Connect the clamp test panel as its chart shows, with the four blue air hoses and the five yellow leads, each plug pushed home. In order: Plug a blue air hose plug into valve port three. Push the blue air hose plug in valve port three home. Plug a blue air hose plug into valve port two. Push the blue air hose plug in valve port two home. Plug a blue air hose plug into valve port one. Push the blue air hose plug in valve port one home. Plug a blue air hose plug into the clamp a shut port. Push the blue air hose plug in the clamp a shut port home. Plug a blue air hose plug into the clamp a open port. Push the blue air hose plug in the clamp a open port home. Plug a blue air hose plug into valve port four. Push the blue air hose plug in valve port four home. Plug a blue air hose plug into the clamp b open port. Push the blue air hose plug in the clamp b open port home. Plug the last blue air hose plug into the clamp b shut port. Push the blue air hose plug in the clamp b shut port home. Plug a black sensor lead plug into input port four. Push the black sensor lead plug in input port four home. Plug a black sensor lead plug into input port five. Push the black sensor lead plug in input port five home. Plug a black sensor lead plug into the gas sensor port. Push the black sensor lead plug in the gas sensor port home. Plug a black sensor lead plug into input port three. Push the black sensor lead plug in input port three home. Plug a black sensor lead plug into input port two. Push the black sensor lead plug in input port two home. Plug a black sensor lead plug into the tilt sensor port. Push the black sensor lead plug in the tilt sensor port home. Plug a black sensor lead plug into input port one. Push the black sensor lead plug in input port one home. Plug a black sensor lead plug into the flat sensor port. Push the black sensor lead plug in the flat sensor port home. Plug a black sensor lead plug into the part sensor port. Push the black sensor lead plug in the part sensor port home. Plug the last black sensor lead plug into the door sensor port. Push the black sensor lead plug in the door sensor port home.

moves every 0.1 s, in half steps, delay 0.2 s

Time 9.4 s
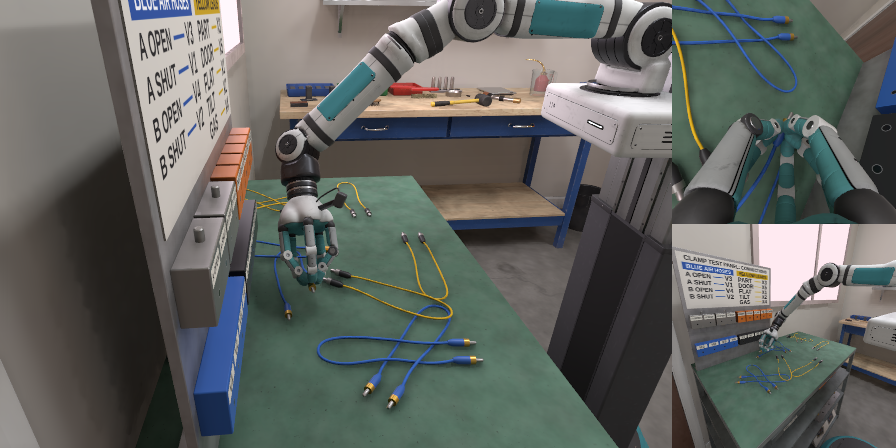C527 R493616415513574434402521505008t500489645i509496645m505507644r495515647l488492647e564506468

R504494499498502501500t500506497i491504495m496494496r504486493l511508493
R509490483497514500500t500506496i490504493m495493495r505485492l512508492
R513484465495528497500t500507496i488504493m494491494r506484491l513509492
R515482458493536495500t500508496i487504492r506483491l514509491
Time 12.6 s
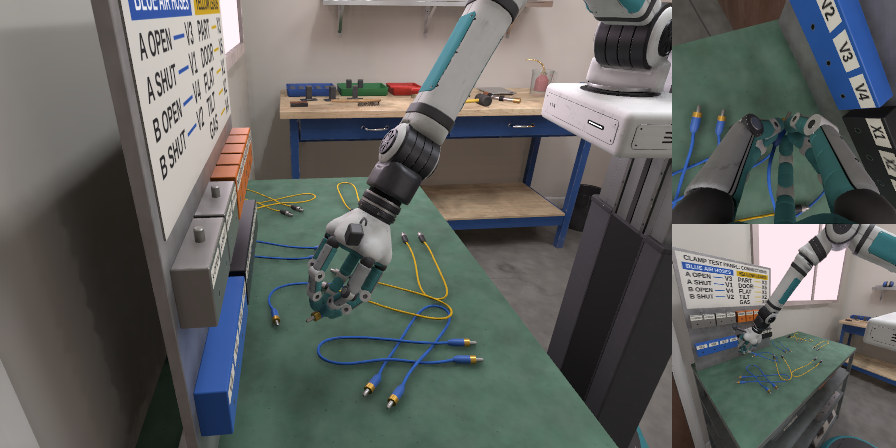C527 R500605379452581467465516592010t500488647i512496647m507510646r494513648l487493648e586476437

hold
Rr496475488l514521488
hold
Rr496474487l514522487
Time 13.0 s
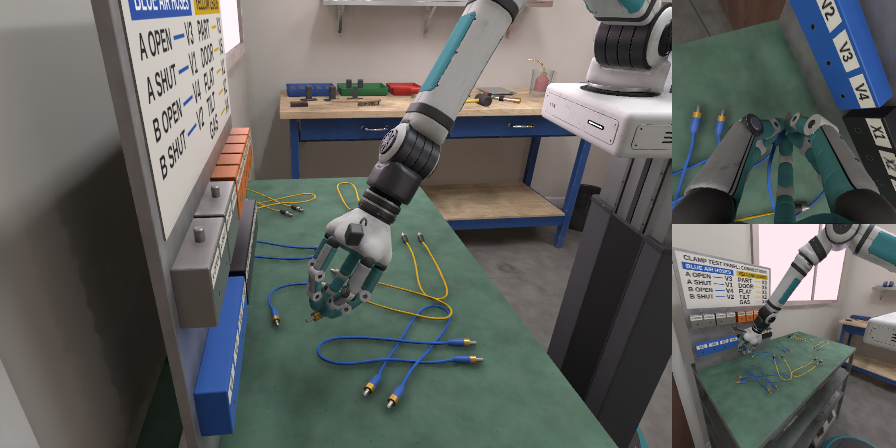C527 R500605379452581467465516592010t500488647i512496647m507510646r494513648l487493648e586476437

Rl515522487
Rr495473487l515523486
hold
Rl516524485
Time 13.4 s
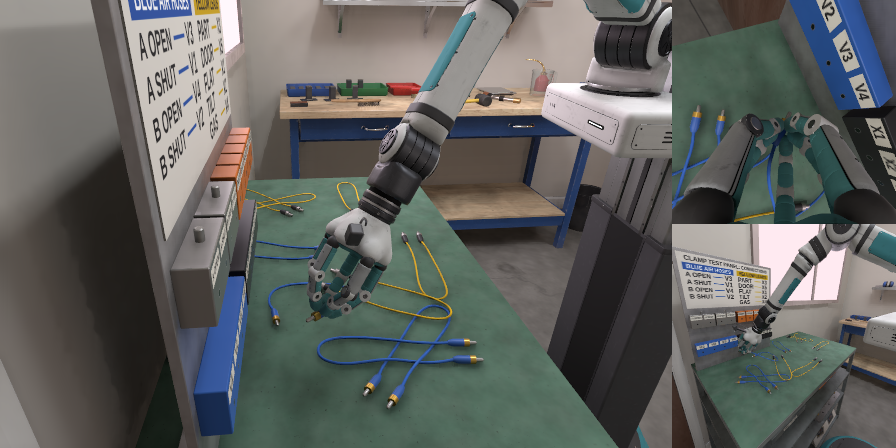C527 R500605379452581467465516592010t500488647i512496647m508510646r494513647l487493648e586476437

Rr495472486
Rl516525484
R504496499498502501500r495471486l517525484
R509492485497510505500l517526484
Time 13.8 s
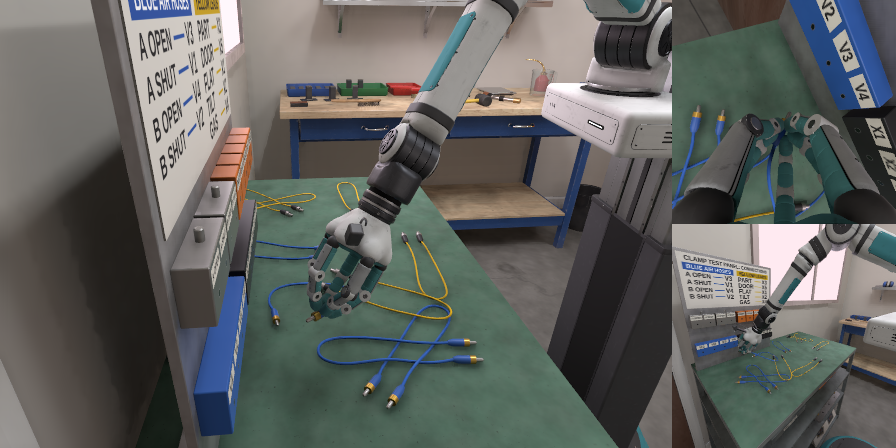C527 R500605379452581467465516592010t500488647i512496647m508510646r494513647l487493648e586476437

R514486469493518511500r495470485l517526483e517502474
R514486459490524516500l518527483
R504488446484532522500l518527482
R496500437481540525500r494469484
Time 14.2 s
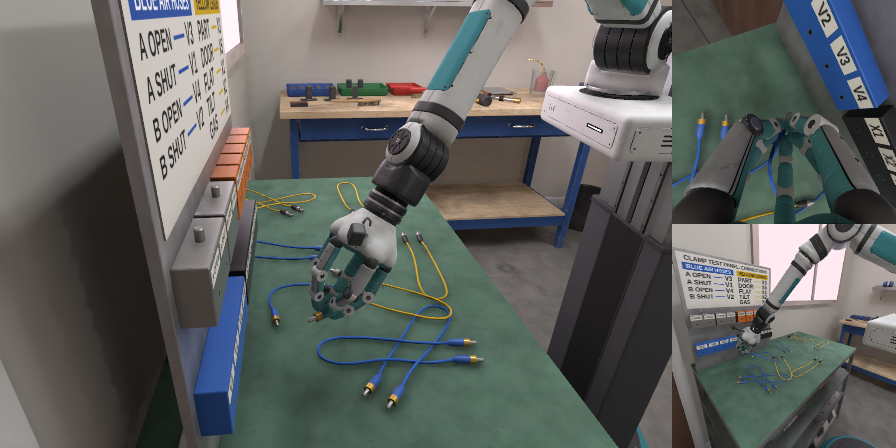C527 R501602377449581470470516594010t500488647i512496647m508510646r494513647l487493648e588476436

R484486434484542525500l518528481
R481490456493536513500r494468483l519528481
R480496485500530500500l519528480
R481498495502526493500r494467483l519529480
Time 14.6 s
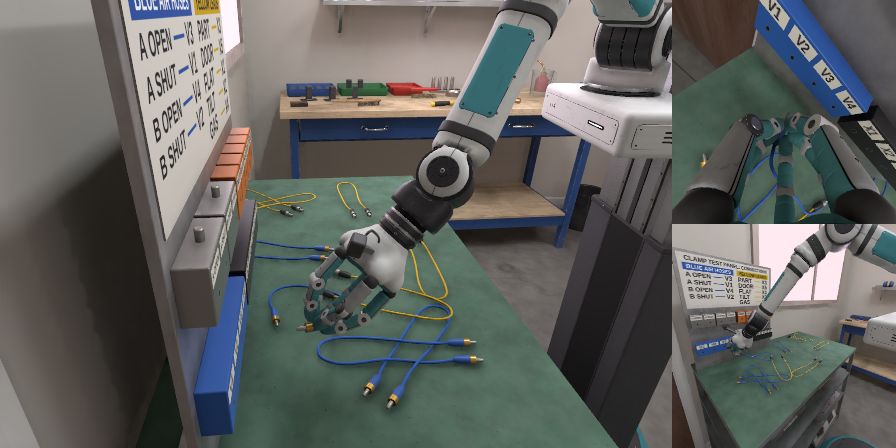C527 R499601366433571479491521597010t500488647i512496647m508510646r494513647l487493648e591480428

R479498496500524487500r494467482l519529479
R472502494499516488500l520529479
R457504493498508494500r494466482l520529478
R458504498r494466481l520530478
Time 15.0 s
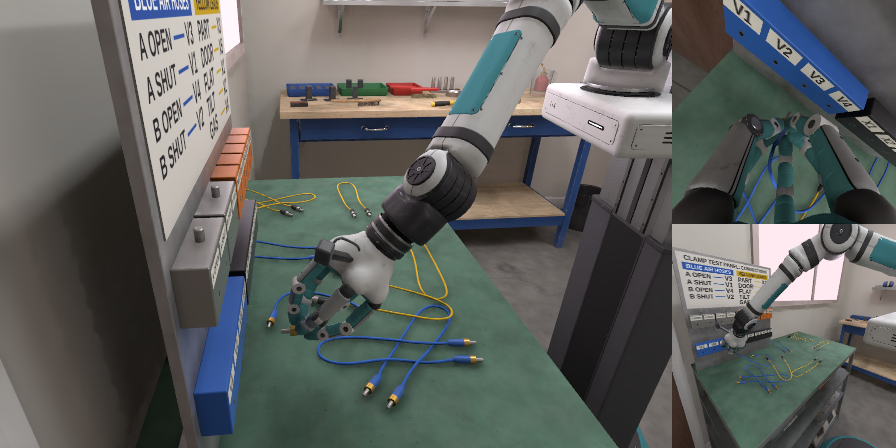C527 R493602365435576492511520597010t500488647i512496647m508510646r494513647l487494648e591487424

R477500500r494465481
R496498501l520530477
R501496502r494465480l521531477
Rr494464480
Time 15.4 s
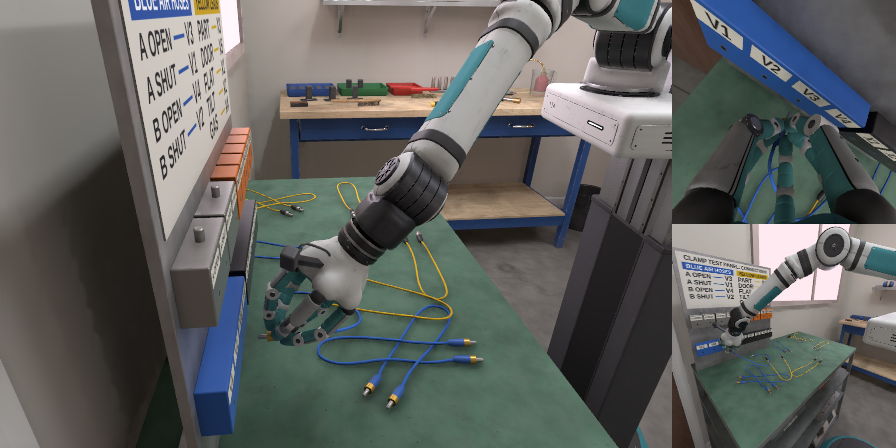C527 R486603364436577493514520597010t500488647i512496647m508510646r494513647l487494648e588494424

Rl521531476
hold
Rr493463479l521532475
hold
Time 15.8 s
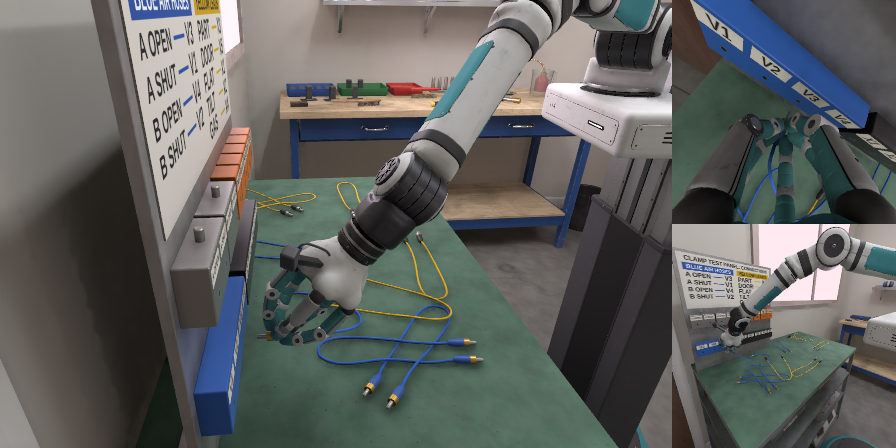C527 R486603364436577493514520597010t500488647i512496647m508510646r494512647l487494647e588495424

Rr494463479
Rl522533474
hold
Rr494463478
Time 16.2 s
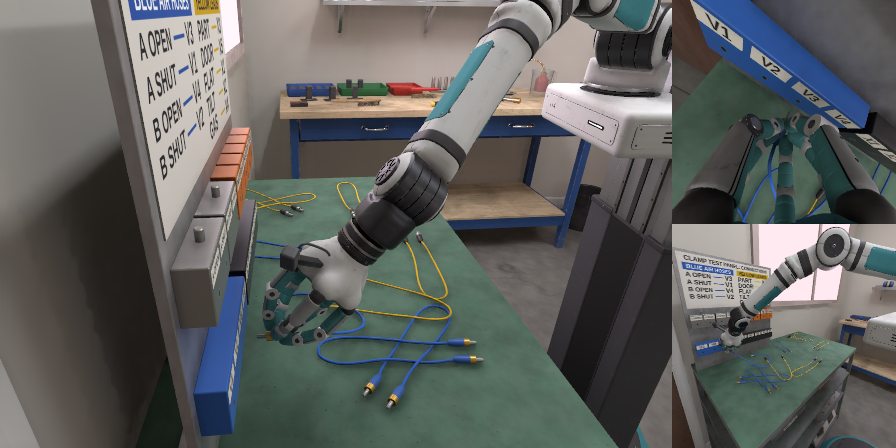C527 R486603364436577493513520597010t500488647i512496647m508510646r494512647l488494647e588495424

hold
Rl522533473
R500496503r494462478
R492496503501502502500
